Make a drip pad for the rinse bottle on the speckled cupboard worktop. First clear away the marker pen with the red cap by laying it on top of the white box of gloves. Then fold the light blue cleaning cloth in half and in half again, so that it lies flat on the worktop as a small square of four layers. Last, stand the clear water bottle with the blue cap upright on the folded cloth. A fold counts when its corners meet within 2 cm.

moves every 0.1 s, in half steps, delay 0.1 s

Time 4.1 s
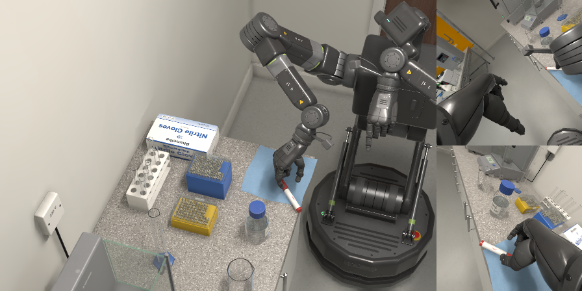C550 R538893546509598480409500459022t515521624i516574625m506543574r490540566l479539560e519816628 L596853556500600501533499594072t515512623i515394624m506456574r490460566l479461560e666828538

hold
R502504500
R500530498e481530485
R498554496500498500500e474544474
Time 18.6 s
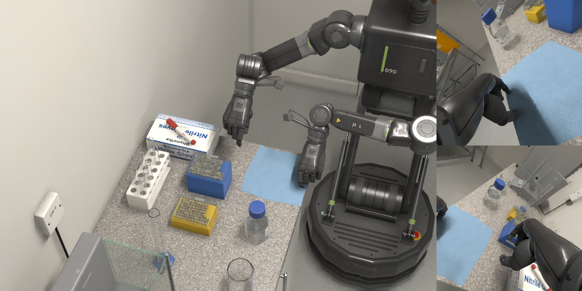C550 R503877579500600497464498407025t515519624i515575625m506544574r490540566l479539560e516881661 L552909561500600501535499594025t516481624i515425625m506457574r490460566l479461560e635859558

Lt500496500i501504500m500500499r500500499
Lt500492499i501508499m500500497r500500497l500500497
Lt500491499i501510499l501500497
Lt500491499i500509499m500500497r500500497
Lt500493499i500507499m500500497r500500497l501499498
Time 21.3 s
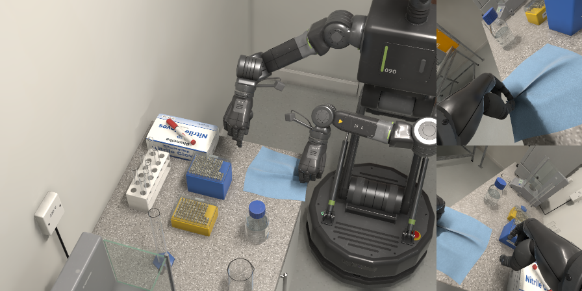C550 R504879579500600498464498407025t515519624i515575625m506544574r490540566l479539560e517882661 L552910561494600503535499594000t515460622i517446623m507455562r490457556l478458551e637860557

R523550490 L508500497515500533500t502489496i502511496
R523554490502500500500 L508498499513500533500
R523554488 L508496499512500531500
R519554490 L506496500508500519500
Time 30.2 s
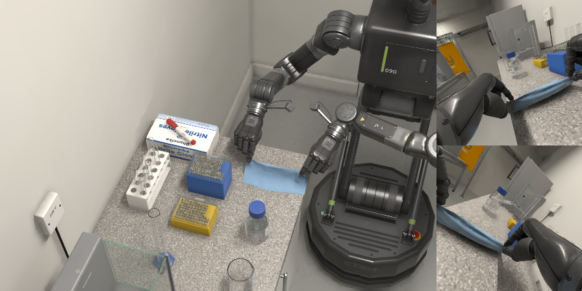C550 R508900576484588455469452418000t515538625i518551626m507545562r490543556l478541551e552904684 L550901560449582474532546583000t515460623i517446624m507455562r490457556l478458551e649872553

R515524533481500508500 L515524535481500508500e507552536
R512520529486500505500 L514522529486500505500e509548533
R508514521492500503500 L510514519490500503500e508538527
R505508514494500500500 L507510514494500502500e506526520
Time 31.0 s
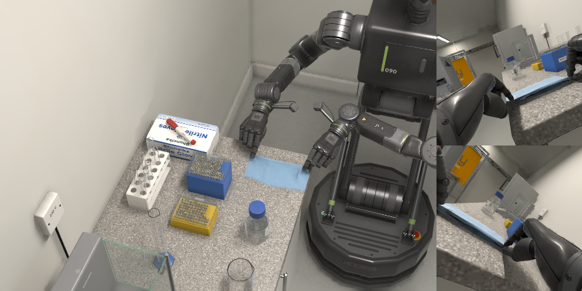C550 R512907586478576439473435429000t515538625i518551626m507545562r490543556l478541551e565899699 L554908570444572459528564572000t516460623i517446624m507455562r490457556l478458551e652886563

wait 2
R502498496
R502500494 L502500496
hold
R502500496
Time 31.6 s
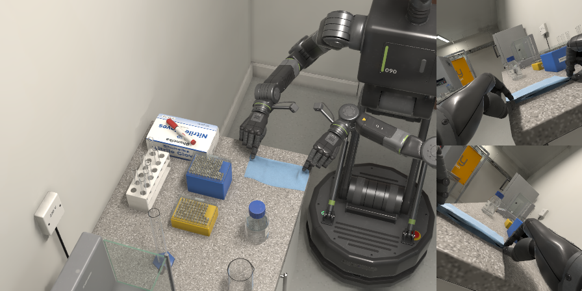C550 R512907586479576439473435429000t515538625i518551626m507545562r490543556l478541551e565900699 L554908570444572459528563572000t516460623i517446624m507455562r490457556l478458551e652886563

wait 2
R502496498t502519493i502483492m500500501r500500501 L500498498t501489496i501510496m500500501r500500501l500500501e500506506
R502492498t501507497i500496498m500499505r500499504l500499501 L500496498t500499499i500501499m500500503r500502503e503512510
R502490498t500493499i498511500m500499506r500498508l501498505 L502494498t500510501i499491501m500501508r500502505l501502504e505514512
R500490498t500488500i497515500m500498508r500499506l501498508 L504494500t500514502i499487502m500501509r500502508l501503507e505514510
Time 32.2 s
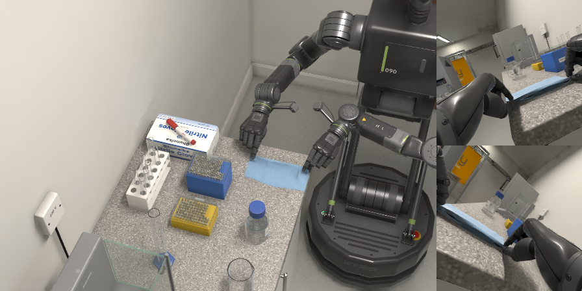C550 R512907585479576439473436429000t515539625i518552626m507545563r490543556l478541551e565900699 L553908570444572459528563572000t515460623i516446624m507455563r490457557l478458551e653887564

R500490498t500486500i497516500m500499507r500499503 Le505514512
R500492498t500492500i499509500m500500505r500500502 L502496500m500501504r500500504
R504486502i500502500r500500502 L504490502i499498500m499500502r500500502l500500502e505514512
R506480506r500500502 L510484503e507514510
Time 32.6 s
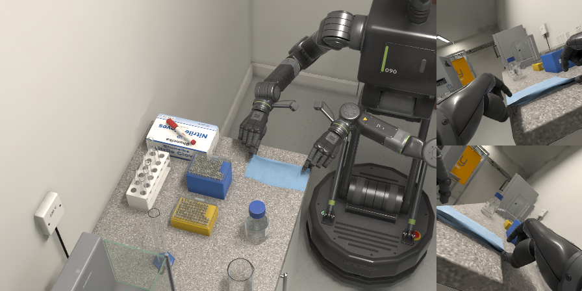C550 R512905586479576439473435429014t515526624i515568626m507543573r490541563l479539559e564900698 L554907570444572459528563572012t515472624i516433626m507456573r490460565l479461558e654890565

R507474512 L515478507m500500501e500498498
R505470512502500500500t500501500r500499501 L515470507e495488490
R501468508508500497500 L512468503508500497500e495488492
R498466502516500495500 L510466497515500493500e495492492
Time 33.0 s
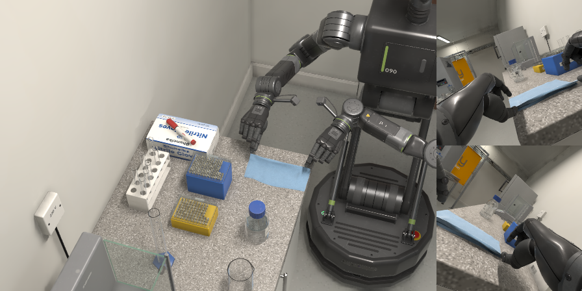C550 R513901588478576439473436429015t515526624i515567626m507543574r490541565l479539559e565899700 L556903571444572459528563572014t515474625i515433626m506457574r490460566l479461559e655890565

R496462496525500492500 L507464491523500490500e493490492
R493462492531500490500 L507464487529498490500e491488493
R491460491531500488500 L505462486531498490500e489476485
R491464491529500488500 L505464486529500488500e486466477
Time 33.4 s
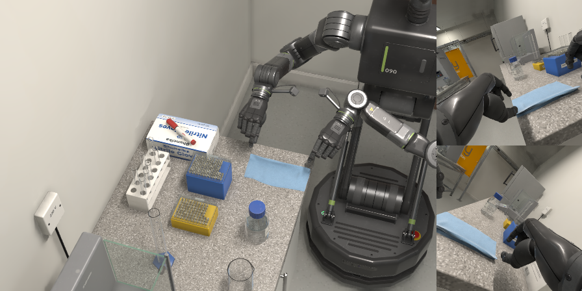C550 R512893589483586453470450419014t515527624i515567626m507543574r490540566l479539559e553898695 L558896571448581471531549581014t515474625i515432626m507457574r490460566l479461560e654888563

R493468490525500492500 L505468488525500490500e486466477
R496476494520502494500 L505476492519500492500e491474485
R500488496512500497500 L504488496e493486492
R502494498 L502494498
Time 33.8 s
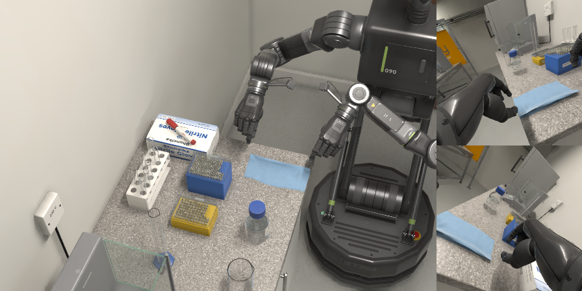C550 R510888588489594469466467412014t515527624i515567626m507543574r490540566l479539559e536891690 L559890570454588486534531589014t515474625i515432626m507457574r490460566l479461560e652882559

hold
hold
R501490492502488500500t500497500i500502500 L494494498500512496500t500501500i500499500e501478484
R501480484504476502500t500495500i500505500 L488492499497524492500t500505500i500495500e502456468
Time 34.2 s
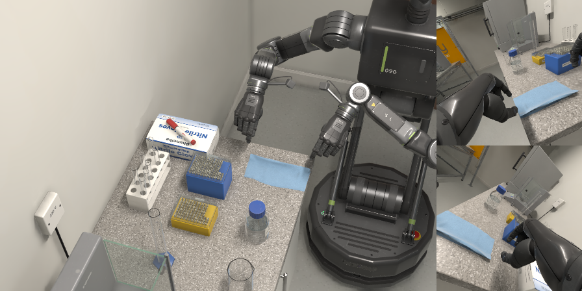C550 R510887588489595471467469411014t515527624i515567626m507543574r490540566l479539559e534890689 L559890570455588487534530589014t515474625i515432626m507457574r490460566l479461560e651881559

R498476480506468504500 L484490499495530490500e503440460
R496476480508464503500t500497500 L482490499493534488500e501436460
R496474478508462503500 L480488500493536488500e501432464
R498474478506462504500 L482488499495534488500e502434468
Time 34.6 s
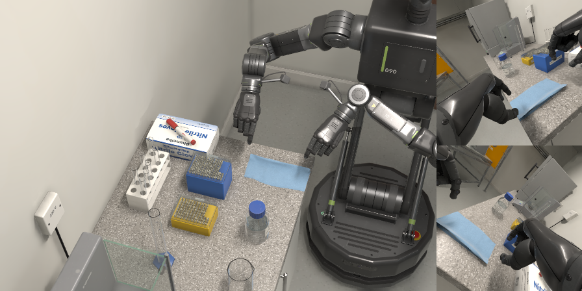C550 R510883585494596474487473405021t515522624i515572626m507543574r490540566l479539559e526882687 L555888570459591493554530579021t515479625i515428626m507457575r490460566l479461560e652870551

R498474478506462504500 L482486501495534488500e500430472
R498474480508462503500 L482488501495536488500e498430478
R496474480508462503500 L482488501493536488500e497442486
R498476478506462504500 L484488499493534488500
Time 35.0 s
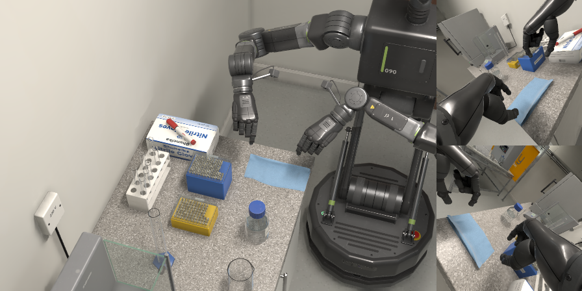C550 R509878581498598478515479403021t515521624i515572626m507543574r490540566l479539559e516871682 L551886571467594498574528561022t515479625i515428626m507457575r490460566l479461560e652856545

R500476478506462504500 L482488501495534488500
R500474480506462504500 L482488503495534488500
R499478484506468504500 L486490503495530490500
R499482486504476502500 L490490503496524494500
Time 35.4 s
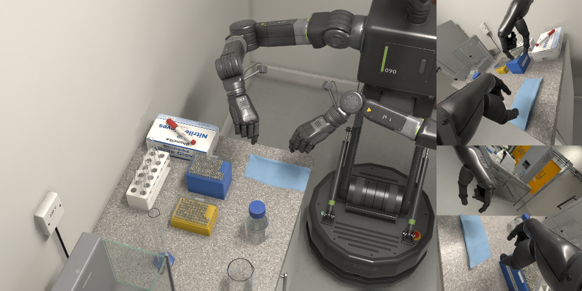C550 R509873577501599483542485411021t515521624i515572626m507543574r490540566l479539559e508857676 L547884571475597501589522539022t515479625i515428626m507457575r490460566l479461560e651848544

R501484488504480502500e485444481 L492492503498518494500
R501484492502480502500e490468481 L492492501498518494500
R499484492502482502500e494508470 L490492501498518494500
R501486490504480502500e494536450 L490492501496518494500
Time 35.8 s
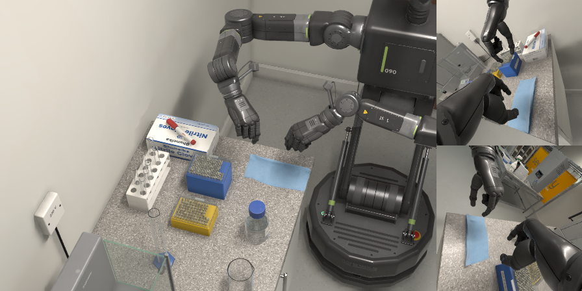C550 R508870574502599487557488419021t515521624i515572626m507543574r490540566l479539559e505844672 L544883571481598502595518524022t515479625i515428626m507457575r490460566l479461560e650844544

R503488488504480502500e496544444 L492494501496518494500
R503482486504476502500 L488490501495522492500
R501478484506470504500 L484490503495528490500e475476514
R500472480508464505500 L482488503495532490500
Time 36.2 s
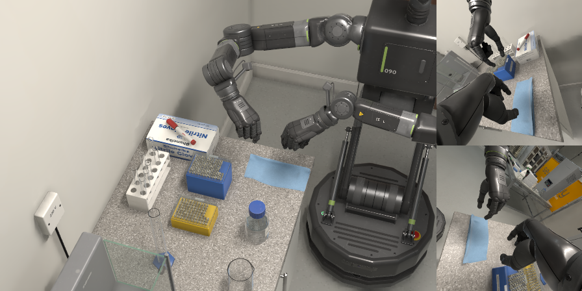C550 R508868573503599489567490426021t515521624i515572626m507543574r490540566l479539559e504852660 L542882571485599502598515512022t515479625i515428626m507457575r490460566l479461560e647841545

R500472480508462505500 L482488503493534488500
R502472480508462503500 L482486503493536488500e464486527
R501474482508462503500e504476427 L484488505493536488500e460478531
R503476486506468504500e502466446 L486490505495530490500e462480531
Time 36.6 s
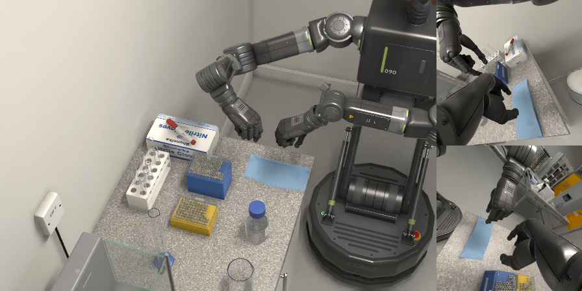C550 R507863568502600496586497449021t515521624i515572626m507543574r490540566l479539559e504854641 L537880572495600500599505484022t515479625i515428626m507457575r490460566l479461560e640837549

R503480490504476504500e501468464 L488490505495522492500
R504486494502484502500e500478478 L494492504496514496500
hold
hold
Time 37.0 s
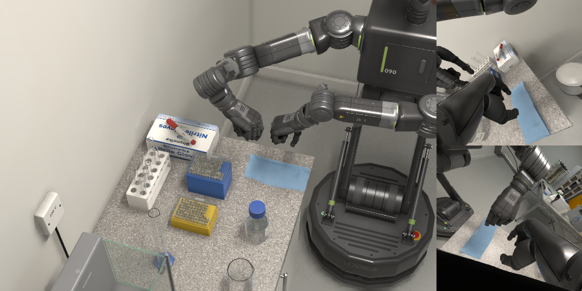C550 R507859566500600500594500466021t515521624i515572626m507543574r490540566l479539559e505848632 L534878572500600497595499467022t515479625i515428626m507457575r490460566l479461560e634834554

R504498502500500502500
hold
hold
hold
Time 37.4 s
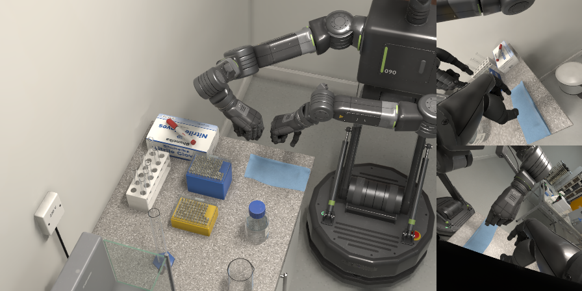C550 R507859566500600500594500467021t515521624i515572626m507543574r490540566l479539559e505848632 L534878572500600497594499467022t515479625i515428626m507457575r490460566l479461560e634834554

R502496502
R502496504 L504498504
R504496506 L504498506
hold
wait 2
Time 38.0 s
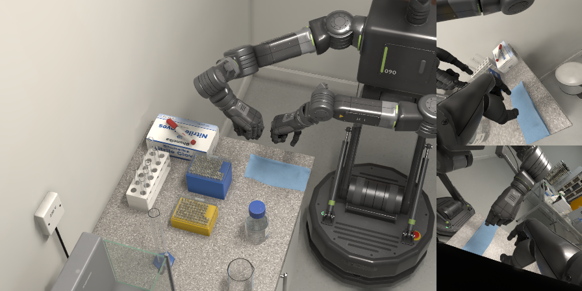C550 R507859566500600500594500467021t515521624i515572626m507543574r490540566l479539559e505848633 L534878573500600497594499467022t515479625i515428626m507457575r490460566l479461560e635834554

R500502500 L502500500e494514504
R500514500e503528488 L502512500e492550505
R502532500e503550486 L502532502502502500500e488584505
R502548498502500500500e499558492 L502548502e486600505
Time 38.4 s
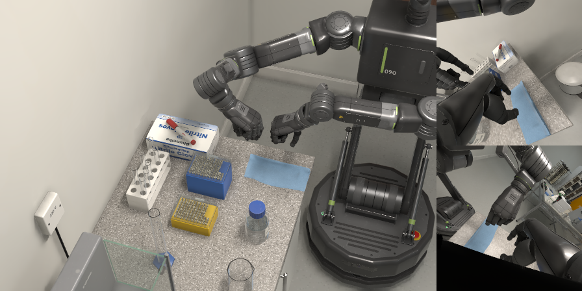C550 R507860566500600500594501467021t515521624i515572626m507543574r490540566l479539559e505850632 L534878573500600497594499467022t515479625i515428626m507457575r490460566l479461560e634838554

R502554500e496556498 L502554500e486600505
R502552502e494554502 L504552500e488592505
R504542502e494548500 L504542502e488578503
R504536502e494546500 L504538504e486574505
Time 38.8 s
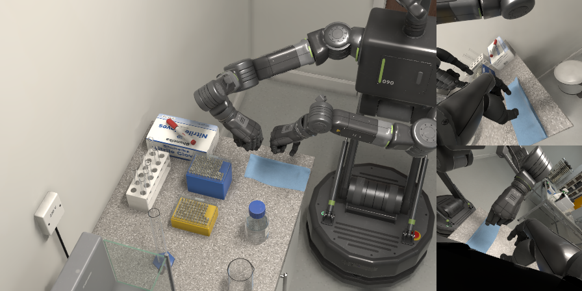C550 R507871566500600501594501467021t515521624i515572626m507543574r490540566l479539559e505862631 L534889572500600498594499466022t515479625i515428626m507457575r490460566l479461560e632859555

R504532502e494546498 L504534504e484570505
R502520504e492540497 L502522504e484558503
R502504504498500500500 Le488528503
hold
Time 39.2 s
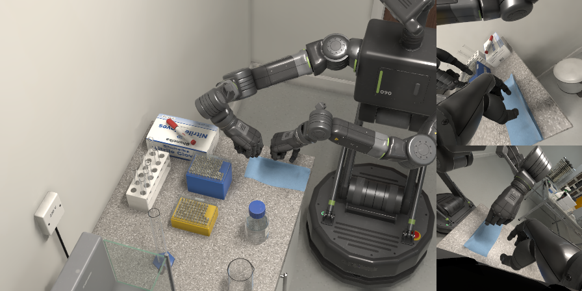C550 R507879566500600501594501467021t515521624i515572626m507543574r490540566l479539559e503871630 L534898573500600498594499466022t515479625i515428626m507457575r490460566l479461560e630874555

L504492504
hold
L502500500
L500502500t500502500i500498500
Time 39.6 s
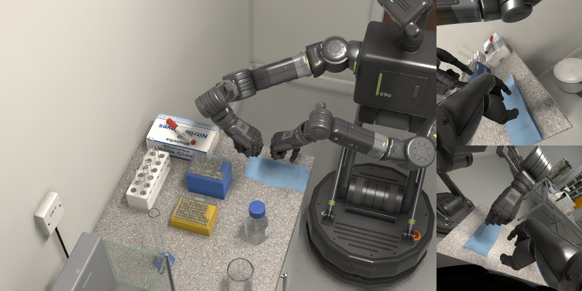C550 R507879566500600500594500467021t515521624i515572626m507543574r490540566l479539559e503872631 L535897573500600497594499466022t515479625i515428626m507457575r490460566l479461560e630875555

L494510502498498500500e496490502
L490518503e494482500
L486524503e494476498
L488528503e494476498
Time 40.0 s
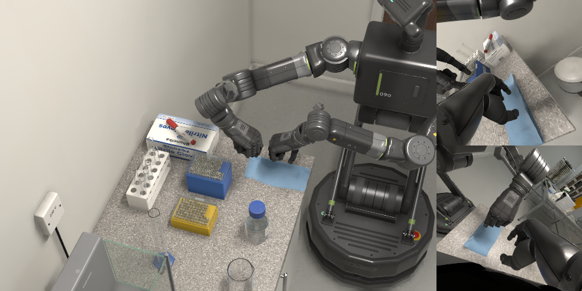C550 R507879566500600500594500467021t515521624i515572626m507543574r490540566l479539559e503872631 L533900573500600497594498467024t515481625i515426626m507457575r490460566l479461560e630873554

L492526503e496484500
L498524502e498494500
L502522502e500502500
L504520502
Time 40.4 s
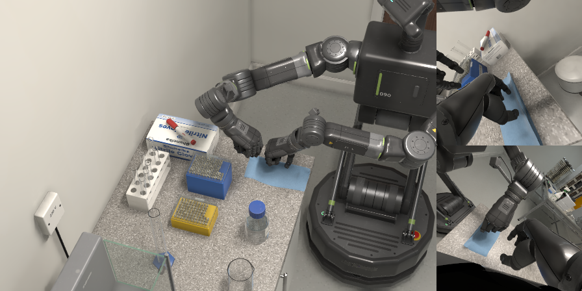C550 R507879566500600500594500467021t515521624i515572626m507543574r490540566l479539559e503872631 L531906573501600497594498467024t515481625i515426626m507457575r490460566l479461560e629870554

L504516502e500498500
L502512502e498492500
hold
Li500499500
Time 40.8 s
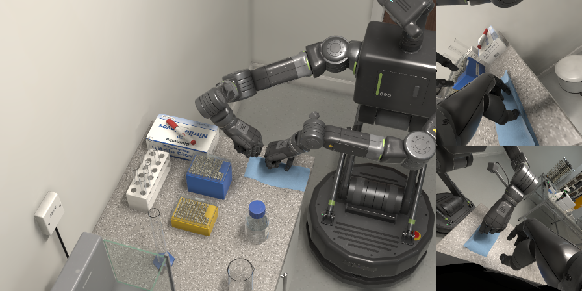C550 R507879566500600500594500467021t515521624i515572626m507543574r490540566l479539559e503872631 L530909574500600497594499467024t515481625i515426626m507457575r490460566l479461560e630869553

hold
hold
Lt500494500i500504500
L504506500i500505500
Lt500493500i500505500
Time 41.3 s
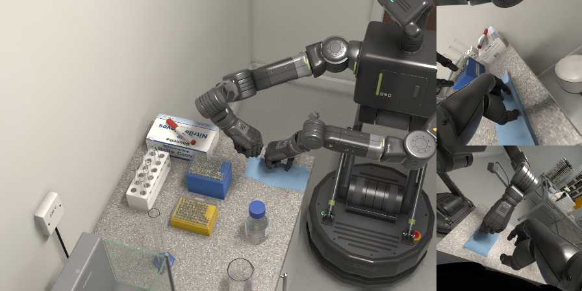C550 R507879566500600500594500467021t515521624i515572626m507543574r490540566l479539559e503872631 L530909574500600497594499467024t515481625i515427625m507457575r490460566l479461560e630869553

Lt500494500i500506500
Lt500493499i500506500
Lt500493499i500506500
Lt501493500i501506500
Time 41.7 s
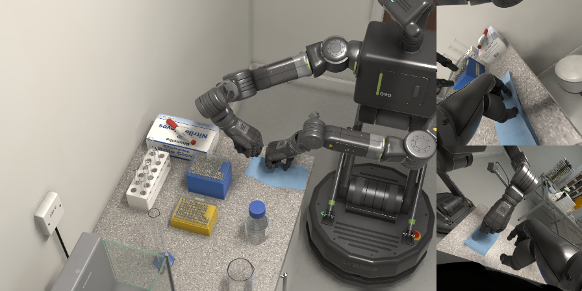C550 R507879566500600500594500467021t515521624i515572626m507543574r490540566l479539559e503872631 L531909574500600497594499467016t514475625i515432626m507457574r490460566l479461560e630869553

Li501506500
R504496502 Lt500496500i501507500
L506506500t500494500i501507500
Li501507500
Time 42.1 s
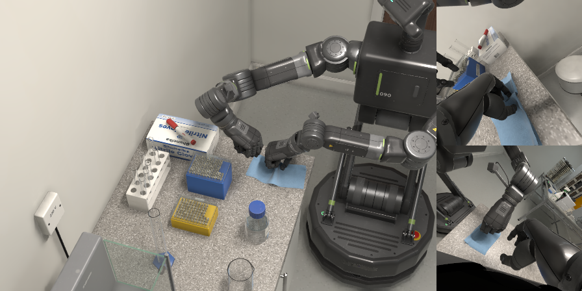C550 R507879566500600500594500467021t515521624i515572626m507543574r490540566l479539559e503872631 L530909574499600497594500467006t515469625i515438626m507457574r490460566l479461560e630869553

Lt500494500i501508500
Lt500494499i501508499
Lt500494500i501509498
Lt500494500i501509498
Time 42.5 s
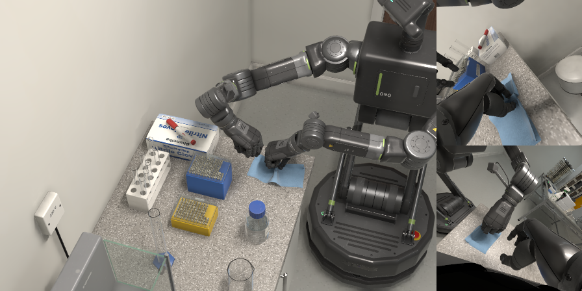C550 R507879566500600500594500467021t515521624i515572626m507543574r490540566l479539559e503872631 L530909574499600497594500467000t515462625i516444627m507457574r490460566l479461560e630869553

Lt500493499i501504499
Lt500495498i501506498
Lt501491497i502511497m500500498r500500499l500500499
Lt501487495i502515495m500500497r500500497l501500497
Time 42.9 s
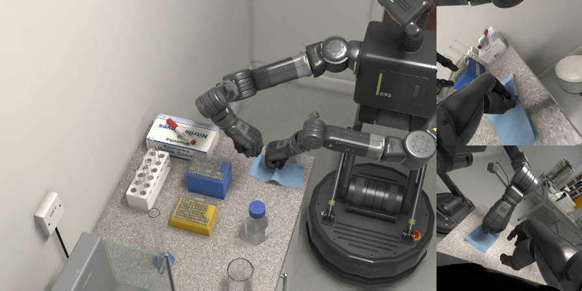C550 R507879566500600500594500467021t515521624i515572626m507543574r490540566l479539559e503872631 L530909574500600497594499467000t515460625i516445626m506457574r490460566l479461560e630869553

R506500500t500504500i500496500 L506506500494500500500m500500497
R516504497t500505499i500495499e499498508 L506504502482500505500m500500497r500500497l501499497e503480492
R526512494t500501500i500499500e495494516 L506504504471500510500m500500497r500500497l501499497e505464488
R536520493t500502500i500497500e496494520 L506504504465500511500m500500497r500500497
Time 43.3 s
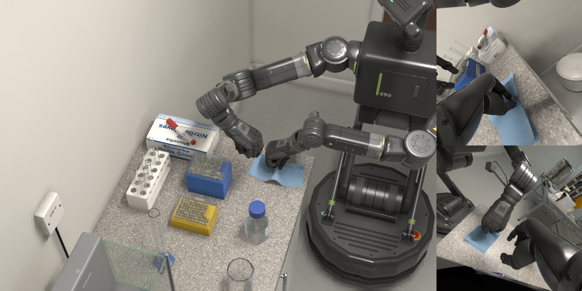C550 R508880566500600500594500467017t515524624i515569625m507543574r490540566l479539559e503872631 L530909574498600492594499467000t515461625i516446626m507457571r490460563l479461556e630867552

R540526493502500500500t501508499i501491498m500500498r500500498l500500499e498498520 L506502506465500511500m500500497r500500497l500500498
R540528493t500501500i499499500m499500500r500500501l500500501e499504516 L506502506465500513500m500500497r500500497l500500498e498492500
R536528493i499502500r500500501l500500501 L504502506465500513500m500500497l500500498
R536528495 L504502506465500513500m500500497r500499498l500499498
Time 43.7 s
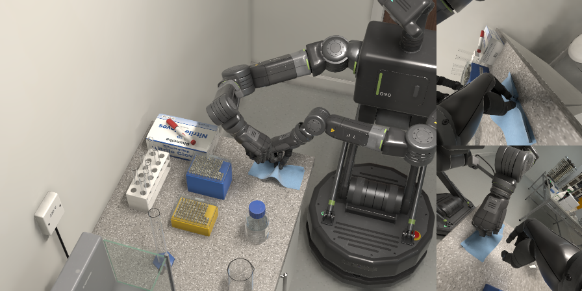C550 R515885564500600501594501467009t515529624i516564624m506543573r490540565l479539559e502871635 L531909574490594467594498467000t515461625i516447626m507457567r490460559l479460553e631862551

R532530500m500500501 L504500504469500510500e491504509
R530532502 L504498504481500508500m500499498
R530532502 L502498502492500503500r499499499l500499499
R528528502 Lm500499499
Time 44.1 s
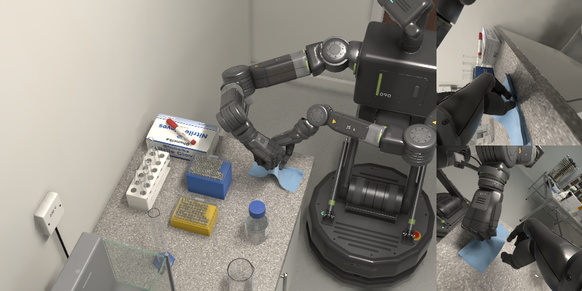C550 R521891564500600501594501467015t515526624i515567625m506543574r490540566l479539560e502874637 L531909574484585450595498468000t515461625i516447626m507456564r491459557l479459552e630862552

R524526502 Lr499499499
R520520500 Lr500498499
R514514501
hold
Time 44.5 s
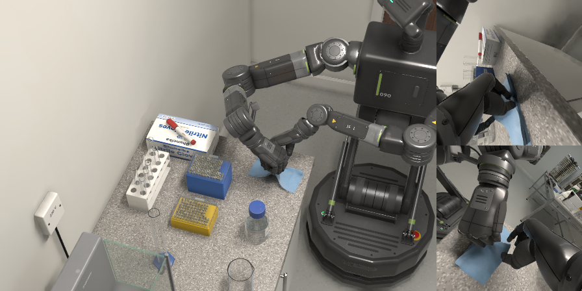C550 R527898564500600501594501467015t515526624i515568625m506543574r490540566l479539560e503876639 L531909574484584448595498468000t515461625i516447626m507455563r490458556l478458551e630862552

R504500502
hold
hold
R500496502t500495500i500505500 L504498502
R500498502t500490500i500510500
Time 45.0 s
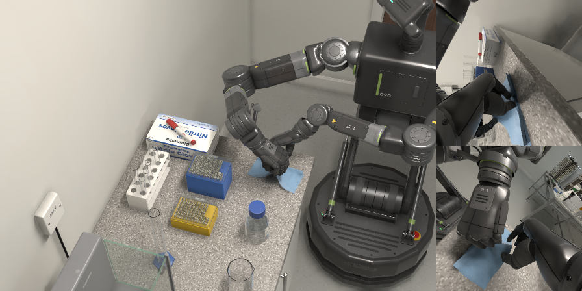C550 R528899564500600501594501467015t515525624i515568625m506543574r490540566l479539560e503877639 L531909574484584448595498467000t515461625i516447626m507455563r490457556l478458551e630862552

R500504502
R502512502
R502516502
R504516504
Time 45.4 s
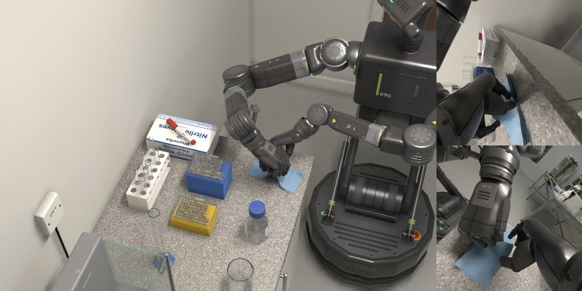C550 R527901564500600501594501467029t515516624i515577625m506543574r490540566l479539560e503877640 L531909574484584448595498467000t515461625i516447626m507455563r490457556l478458551e630862552

hold
R502502502
R502498500
hold
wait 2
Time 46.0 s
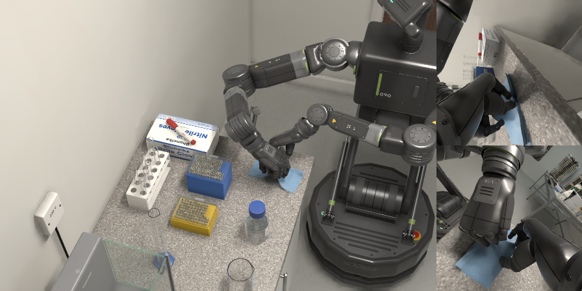C550 R527903564500600501594501467030t515516624i515578625m506543574r490540566l479539560e503878641 L531909574484584448595498468000t515461625i516447626m507455563r490457556l478458551e630862552

R502498502t500505500i500496500
R502500502
Rt500505500i500496500
Rt500504500i500496500
Rt500503500i500496500
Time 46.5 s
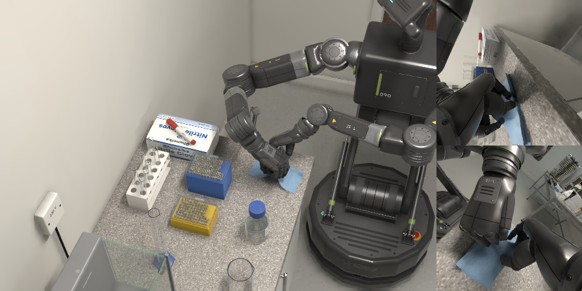C550 R527903564500600501594501467023t515521624i515574625m506543574r490540566l479539560e503878641 L531909574484584448595498468000t515461625i516447626m507455563r490457556l478458551e630862552

Rt500503500i500496500
Rt500503500i500496500
Rt500503500i500496500
Rt500504500i500496500
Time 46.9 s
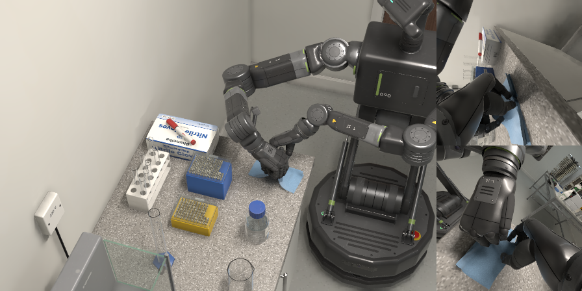C550 R527903564500600501594501467017t515524624i515569625m506543574r490540566l479539560e503878641 L531909574484584448595498467000t515461625i516447626m507455563r490457556l478458551e630862552

Rt500504500i500496500
Rt500504500i500496500
Rt500504500i500496500
Rt500504500i500495500
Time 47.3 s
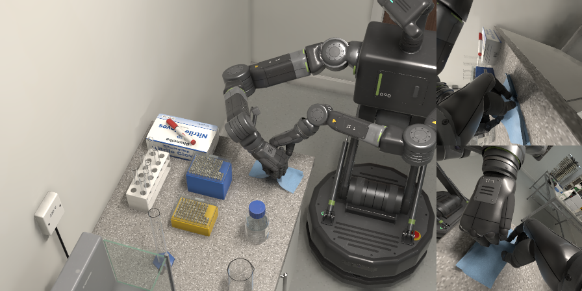C550 R527903564500600501594501467011t515528624i516565625m506543574r490540566l479539560e503878641 L531909574484584448595498467000t515461625i516447626m507455563r490457556l478458551e630862552

Rt500504500i500495500
Rt500504500i500495500
Rt499504500i500495500
Rt500504500i501495500
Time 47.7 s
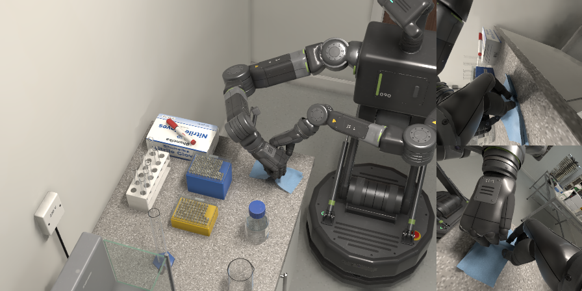C550 R527903564500600501594501467002t515534624i516559626m506543574r490540566l479539560e503878641 L531909574484584448595498467000t515461625i516447626m507455563r490457556l478458551e630862552

Rt500504500i501495500
Rt500504500i501495500
Rt500504500i501495499
Rt500504500i501494498
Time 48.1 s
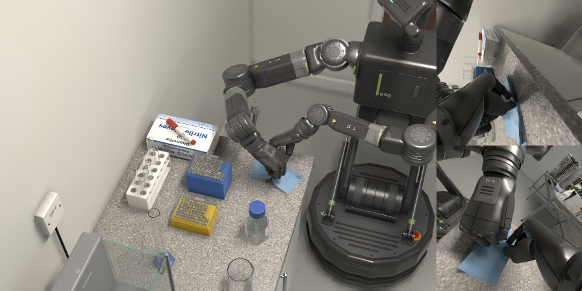C550 R527903564500600501594501467000t515538625i517554626m506543574r490540566l479539560e503878641 L531909574484584448595498467000t515461625i516447626m507455563r490457556l478458551e630862552

Rt500506500i501494498
Rt500507500i500495499
Rt500506498i500496499l500500499
Rt501511496i501490497m500500498r500500498l500500498
